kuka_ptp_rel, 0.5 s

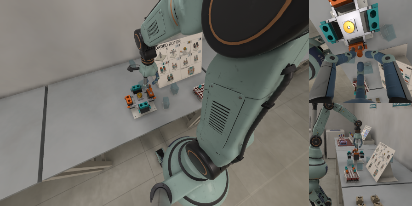R joints -5 9 112 -1 53 53, 412 40 195, 0 0 -100, 68 -73 0, 27, tips 0 -22 146, 18 11 146, -19 11 147. Torso joints 291. Base. Camera 32 182 665, 45 -21 -87, -42 -91 0

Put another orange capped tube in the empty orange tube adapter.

PTP_REL {A1 14.02, A2 -4.70, A3 1.39, A4 1.98, A5 3.17, A6 -10.73}
GRIP(28.1)
SET_index({index_x -0.4, index_y -0.1, index_z 1.2})
